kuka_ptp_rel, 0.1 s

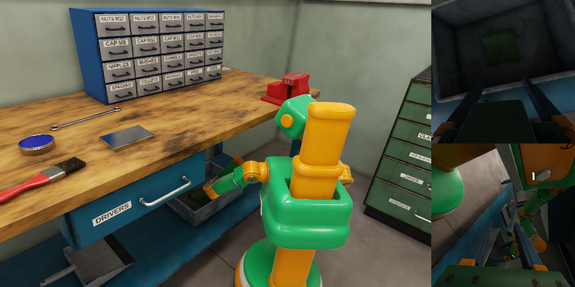R joints 42 33 -44 97 -57 88 -143, 247 8 520, -54 79 -30, 11 42 90, 44. L joints 19 45 -29 121 25 -108 72, 356 282 371, 26 33 -91, 60 -79 -11, 80. Torso joints 319. Camera -830 361 1293, 88 -3 -48, -1 -100 4

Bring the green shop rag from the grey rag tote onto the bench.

L: PTP_REL {A1 2.56, A2 -2.61, A3 -1.23, A4 -6.32, A5 -3.47, A6 2.22, A7 0.77}
